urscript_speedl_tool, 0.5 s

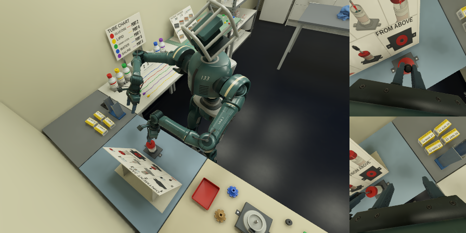R -361 803 728, -39 89 -22, -51 -1 86, 75. L -241 895 541, -40 91 -10, -24 0 97, 19. Base. Camera 1060, -7 78 62, 100 8 0

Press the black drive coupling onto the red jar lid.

speedl(in_tool([0.000, 0.000, 0.000, 0.00, 0.00, 0.00]), a=5) # right
rq_move(80) # right
speedl(in_tool([0.000, 0.000, 0.000, 0.00, 0.00, 0.00]), a=5) # left
rq_move(139) # left
set_base([0.000, 0.000, 0.000])
